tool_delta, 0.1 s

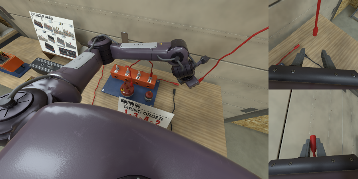R 536 76 314, 75 36 56, -1 85 -53, 16. L 316 449 297, 60 77 22, 34 0 -94, 46. Base. Camera 1519, 0 88 48, 100 0 0

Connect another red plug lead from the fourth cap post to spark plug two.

R500500500500500500484 L513502524499501501500 B500500500
